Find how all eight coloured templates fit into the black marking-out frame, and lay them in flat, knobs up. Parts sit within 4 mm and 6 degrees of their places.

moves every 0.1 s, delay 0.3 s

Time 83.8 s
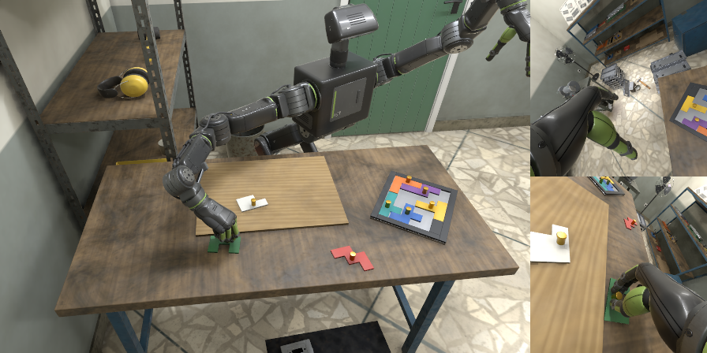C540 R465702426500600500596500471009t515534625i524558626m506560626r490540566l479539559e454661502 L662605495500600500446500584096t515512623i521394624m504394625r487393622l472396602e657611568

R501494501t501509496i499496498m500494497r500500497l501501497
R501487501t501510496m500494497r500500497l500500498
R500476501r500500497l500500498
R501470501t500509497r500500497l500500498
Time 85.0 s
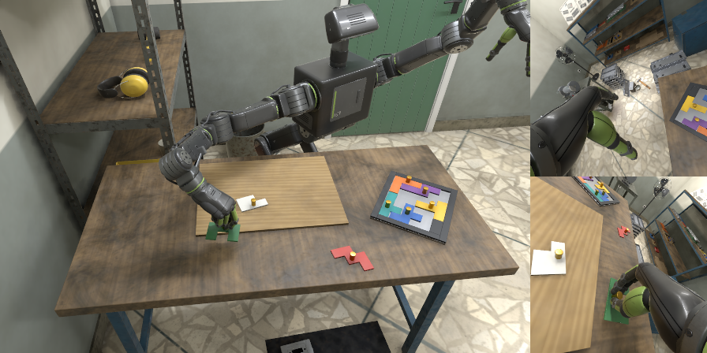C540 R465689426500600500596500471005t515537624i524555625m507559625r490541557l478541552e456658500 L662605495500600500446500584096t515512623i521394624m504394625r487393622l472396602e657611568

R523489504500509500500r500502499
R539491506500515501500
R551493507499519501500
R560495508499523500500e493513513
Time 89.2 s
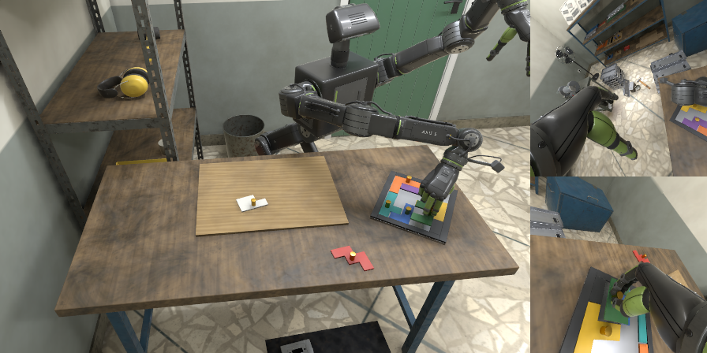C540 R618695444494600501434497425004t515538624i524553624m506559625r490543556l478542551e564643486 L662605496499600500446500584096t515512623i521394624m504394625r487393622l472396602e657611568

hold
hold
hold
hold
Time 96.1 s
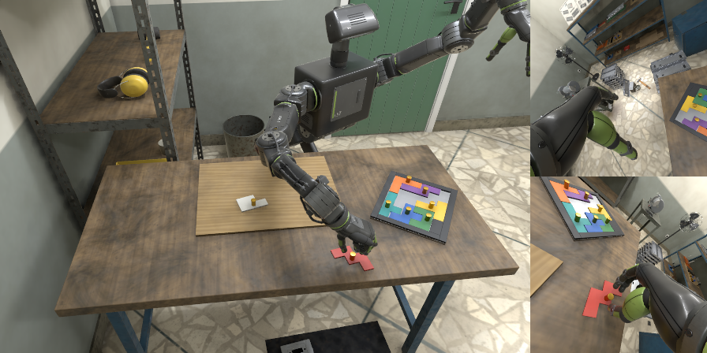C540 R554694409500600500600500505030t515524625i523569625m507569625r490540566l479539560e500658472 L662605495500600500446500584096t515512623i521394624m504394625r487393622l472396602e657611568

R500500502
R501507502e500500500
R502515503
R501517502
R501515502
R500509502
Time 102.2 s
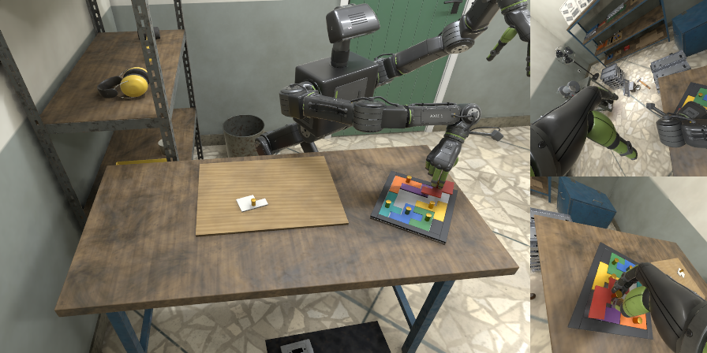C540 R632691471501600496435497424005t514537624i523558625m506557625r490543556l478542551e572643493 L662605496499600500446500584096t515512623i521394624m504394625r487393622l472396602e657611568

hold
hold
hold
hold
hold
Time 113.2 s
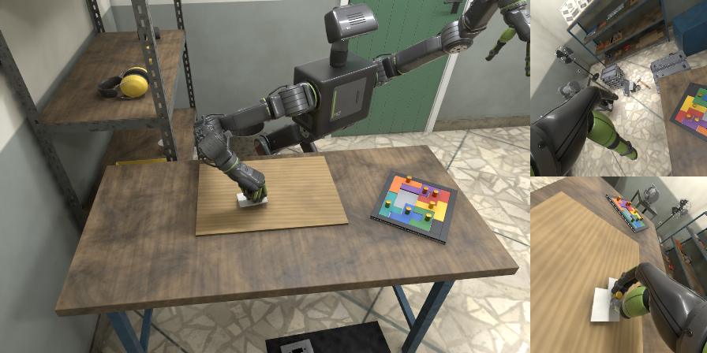C540 R485695460500600500599500488006t516536624i523557624m506557625r490540560l479539554e444677525 L662605496500600500446500584096t515512623i521394624m504394625r487393622l472396602e657611568

Rr499501498
Rl500501499
Rr500501499
R506498499500502500500
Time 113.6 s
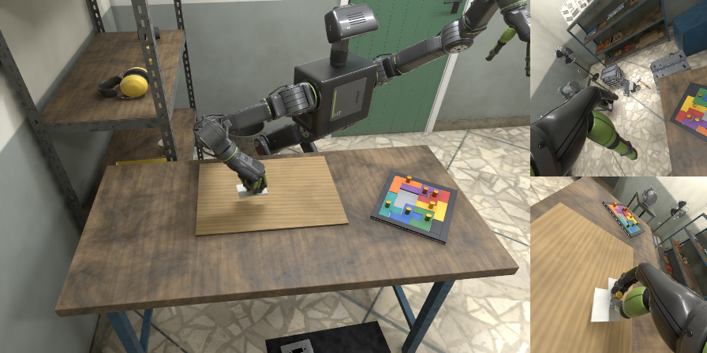C540 R485687460500600500599500488005t516536624i523556625m506557625r490541557l479540552e445675522 L662605496500600500446500584096t515512623i521394624m504394625r487393622l472396602e657611568

R514498497500506500500
R528498494499513500500
R542498491499520500500
R554498488500525500500
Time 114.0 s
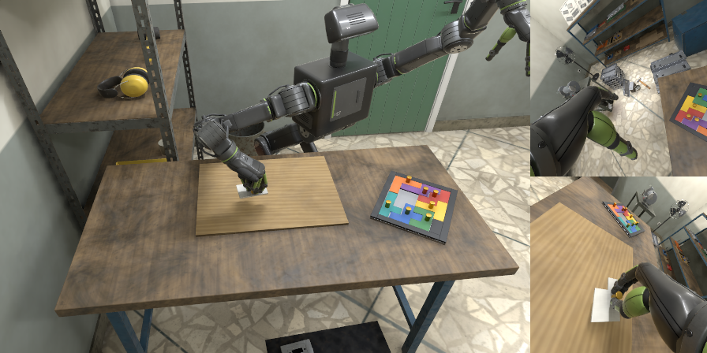C540 R485687460500600500599500487005t516536624i523556624m507557625r490542556l478541551e445675522 L662605496500600500446500584096t515512623i521394624m504394625r487393622l472396602e657611568

R561498487500529500500
R563498489499531499500
R564497490499532499500
R565497492499533499500
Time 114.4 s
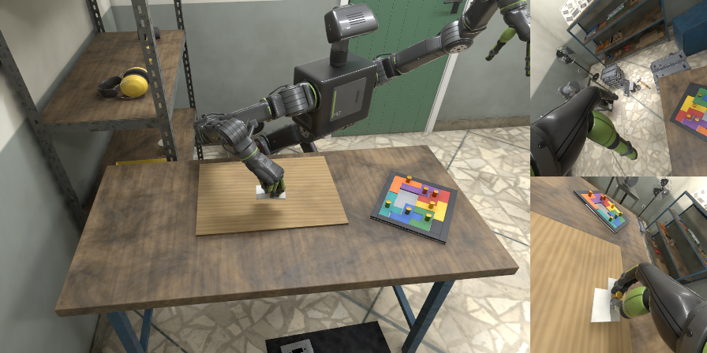C540 R502687456500600500592500461005t516536624i523556624m507557625r490542556l478541551e446672520 L662605496500600500446500584096t515512623i521394624m504394625r487393622l472396602e657611568

R566497493499534499500
R565498496499534499500t499513495i499495498m499491496r499501499l500501500
R566498499499535499500e555459447
R564497502499536498500
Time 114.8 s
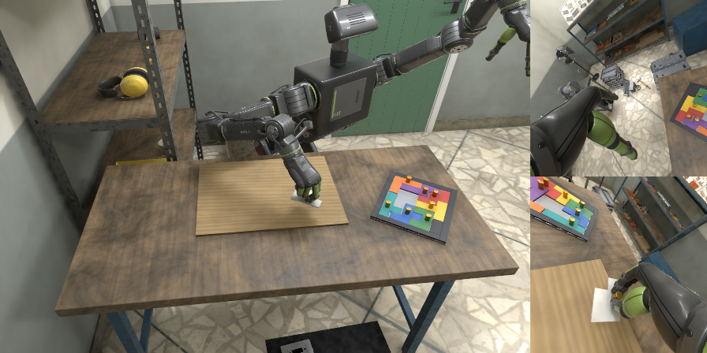C540 R529686451500600501565501424005t516536624i523556624m507557625r490542556l478541551e451662507 L662605496500600500446500584096t515512623i521394624m504394625r487393622l472396602e657611568

R562496504499537499500
R559498509500536499500
R557498513500536499500
R554498518500536499500e587474491
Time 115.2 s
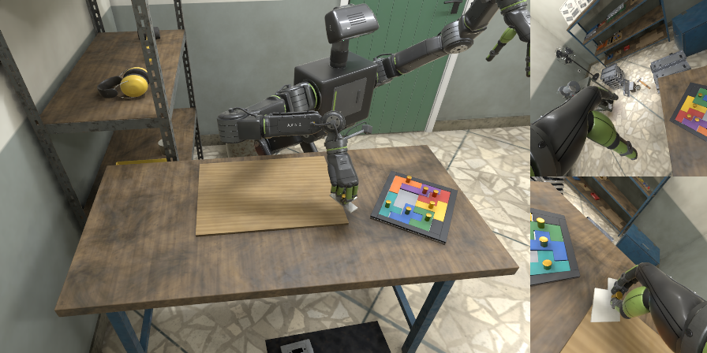C540 R556686450501600500519499402005t516536623i523556624m506557625r490543556l478542551e475646484 L662605495500600500446500584096t515512623i521394624m504394625r487393622l472396602e657611568

R551499521500535499500e584467506
R548498525500535499500e580468517
R544499528500534499500e574475524
R538503526500530499500e563482526
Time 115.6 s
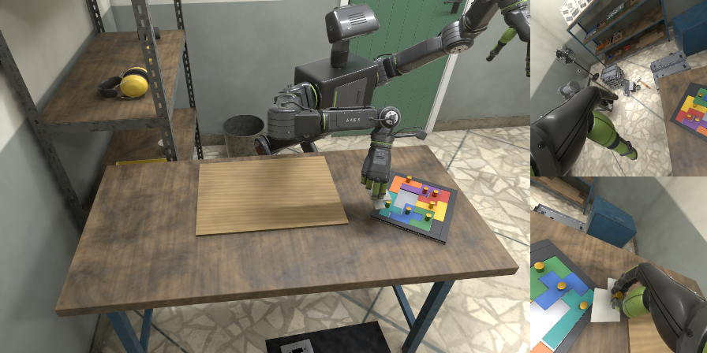C540 R580686455501600499466500406005t516536623i523556624m506557625r490543556l478542551e512635474 L662605495500600500446500584096t515512623i521394624m504394625r487393622l472396602e657611568

R530508520500524499500e549493522
R518510513500515499500e530503512
R507512506501507499500e514507503
R501508502
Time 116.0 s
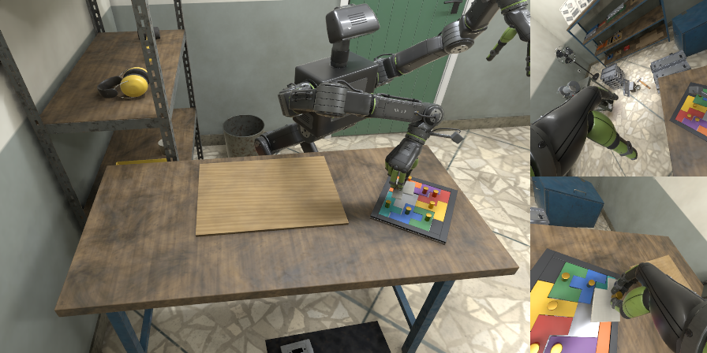C540 R599687465502600498425500434005t516536623i523556624m506557625r490543556l478542551e543623483 L662605496499600500446500584096t515512623i521394624m504394625r487393622l472396602e657611568

R499503501500500499500
hold
Rt498513496i499496499
R500499500
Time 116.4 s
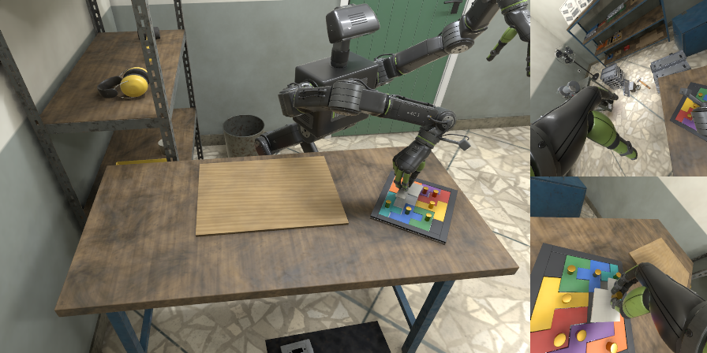C540 R605691468502600498416501445005t516536623i523556624m506557625r490543556l478542551e552625486 L662605496499600500446500584096t515512623i521394624m504394625r487393622l472396602e657611568

hold
hold
hold
hold
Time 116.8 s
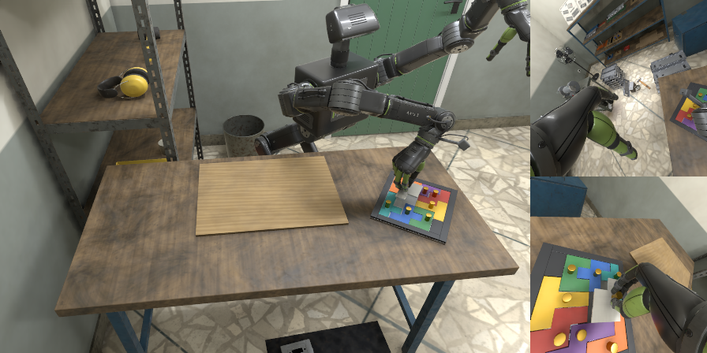C540 R605692469503600498416501445005t515536624i523556625m506557625r490543556l478542551e551625486 L662605496499600500446500584096t515512623i521394624m504394625r487393622l472396602e657611568

R498499501
R497499501
hold
hold
hold
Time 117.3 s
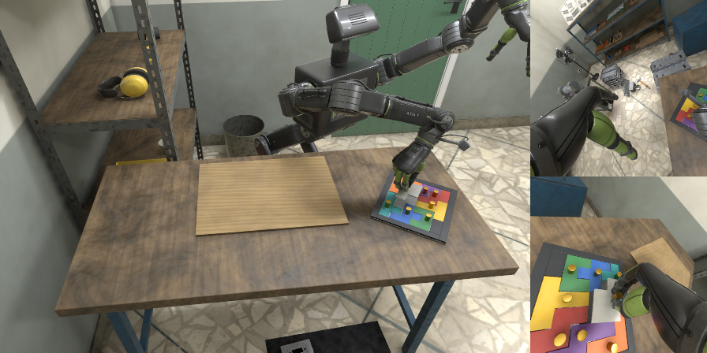C540 R605692469503600498416501445005t515536624i523556625m506557625r490543556l478542551e551625486 L662605496499600500446500584096t515512623i521394624m504394625r487393622l472396602e657611568

R499500499499498501500
R499503499499495503500
R499509499499495503500
R499512499499496502500
R499511500
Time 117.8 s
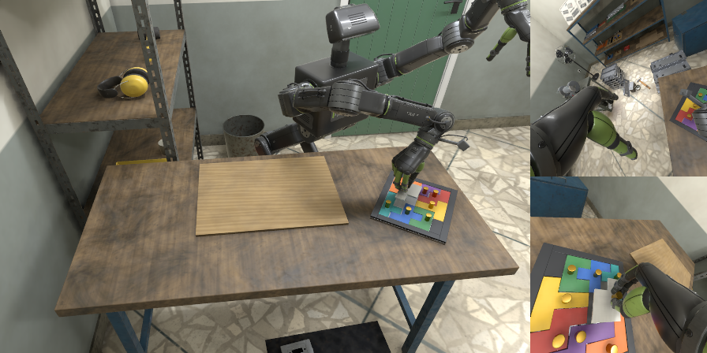C540 R604692468502600497418500443005t515536624i523556625m506557625r490543556l478542551e551625486 L662605496499600500446500584096t515512623i521394624m504394625r487393622l472396602e657611568

R499508501
R499504501
R499501500
hold
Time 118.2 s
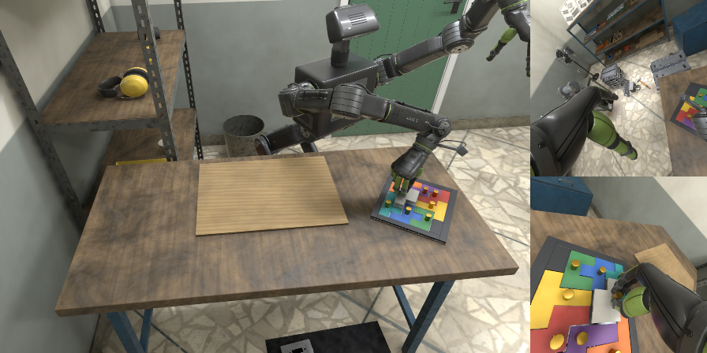C540 R604697468499600497421497439005t515536624i523556625m506557625r490543556l478542551e553627486 L662605496499600500446500584096t515512623i521394624m504394625r487393622l472396602e657611568

hold
R499499501
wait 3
R500501501
R500503501500499499500
R500503501
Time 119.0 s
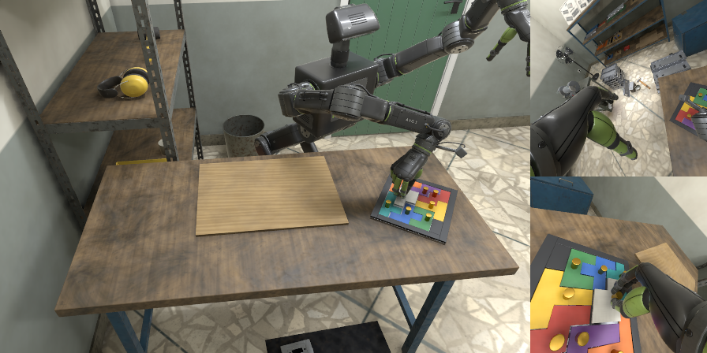C540 R604699468499600497421497439005t515536624i523556625m506557625r490543556l478542551e553628485 L662605496499600500446500584096t515512623i521394624m504394625r487393622l472396602e657611568

R499502501
R499501501
hold
R499499501
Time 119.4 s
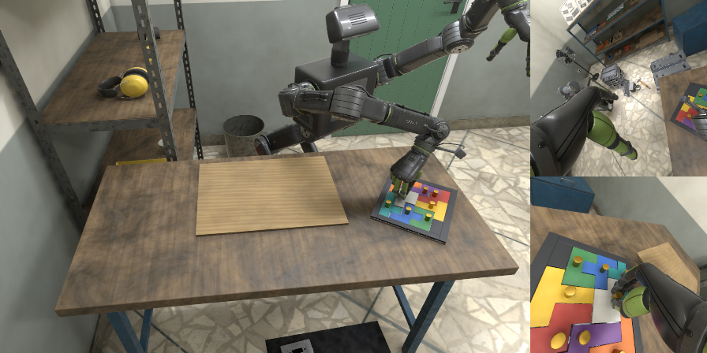C540 R604700468500600497421498439005t515536624i523556625m506557625r490543556l478542551e553628485 L662605496499600500446500584096t515512623i521394624m504394625r487393622l472396602e657611568

hold
R499499501
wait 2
Rt499507498i500498499m500495498
Rt500501500i500499500m500499500
Rt500498500i500502500m500502500
Rt500496500i500504500m500504500
R499500500t500490500i501511500m500512500r500499502l500499501
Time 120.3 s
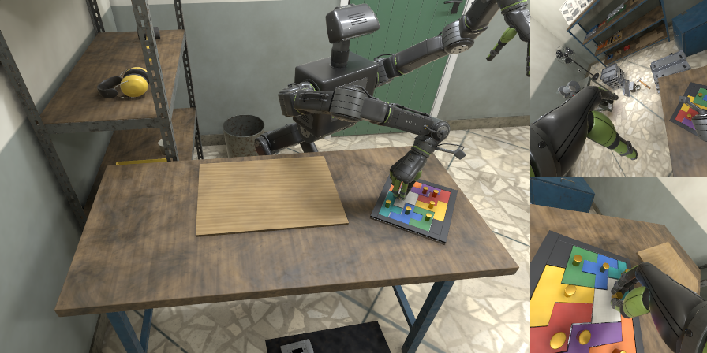C540 R604701468500600497421498439006t515535624i524556625m506557625r490543556l478542551e553629485 L662605496499600500446500584096t515512623i521394624m504394625r487393622l472396602e657611568

Rt500490500i500512500m500512499r500498506l501498505
Rt500494500i500508501m500507500r500499504l500499503
Rm500501500r501497504l501499505
Rr501498504l501499504
hold
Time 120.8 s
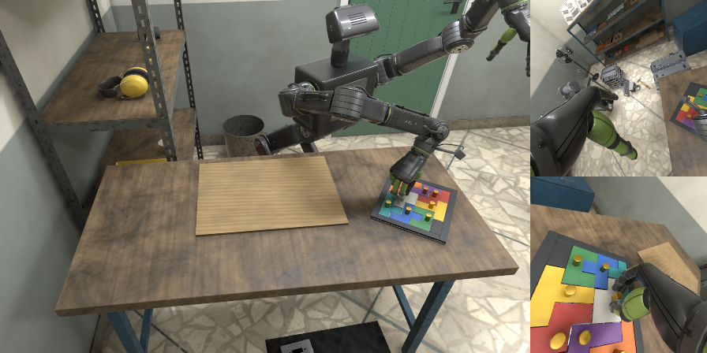C540 R604701468500600497421498439025t515527624i524566625m506568625r490542558l478541553e553629485 L662605496499600500446500584096t515512623i521394624m504394625r487393622l472396602e657611568

R499494501r500500502l500500502
R499486501r500501501l500500501
R499472500r499501501l500500501
R499457500r499501501
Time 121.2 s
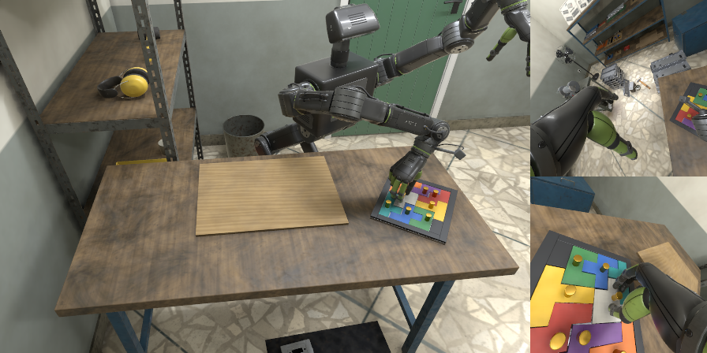C540 R604701468500600497421498439029t515525624i524569626m506569625r491539564l479539558e553629485 L662605496499600500446500584096t515512623i521394624m504394625r487393622l472396602e657611568

R499450500501500500500r500500501e495478511
R499453501502500500500r500500501e496480511
R499463501502500500500e498486508
R499475500502500500500
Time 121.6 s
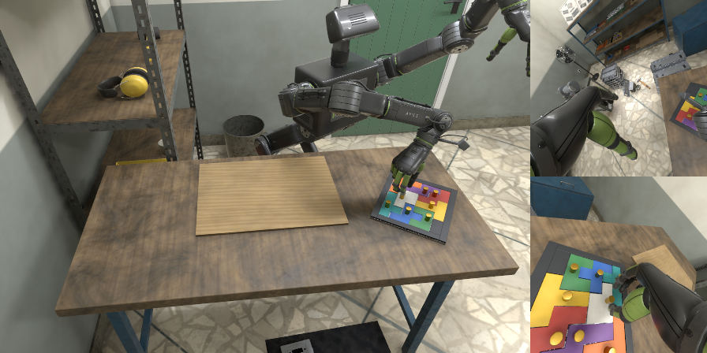C540 R604690468500600497421498439029t515525624i524569626m506569625r490540565l479539559e551624486 L662605496499600500446500584096t515512623i521394624m504394625r487393622l472396602e657611568

R499486500
hold
hold
hold
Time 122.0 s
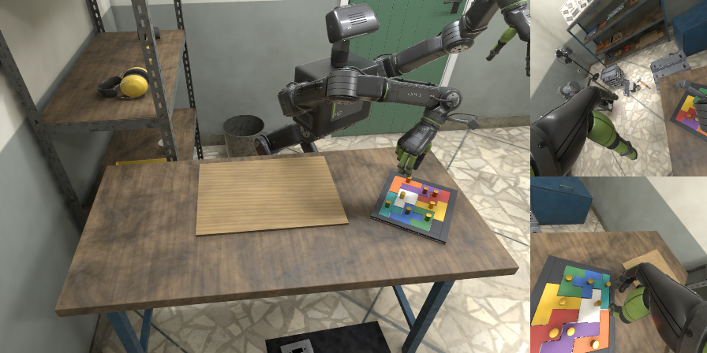C540 R604674468500600500421500439029t515525624i524569626m506569625r490540566l479539560e549617490 L662605496499600500446500584096t515512623i521394624m504394625r487393622l472396602e657611568

hold
hold
hold
hold
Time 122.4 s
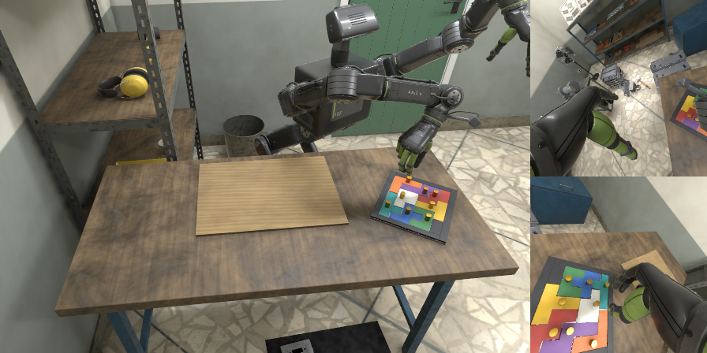C540 R604673468500600500421500439029t515525624i524569626m506569625r490540566l479539560e549617490 L662605496499600500446500584096t515512623i521394624m504394625r487393622l472396602e657611568

hold
hold
hold
hold
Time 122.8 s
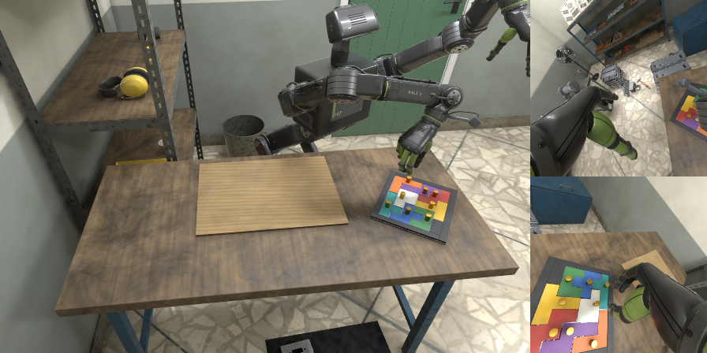C540 R604673468500600500421500439029t515525624i524569626m506569625r490540566l479539560e549617490 L662605496499600500446500584096t515512623i521394624m504394625r487393622l472396602e657611568

hold
hold
hold
hold
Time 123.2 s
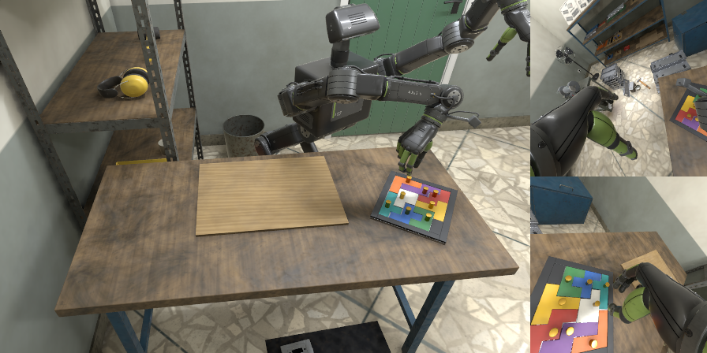C540 R604673468500600500421500439029t515525624i524569626m506569625r490540566l479539560e549617490 L662605496499600500446500584096t515512623i521394624m504394625r487393622l472396602e657611568

done
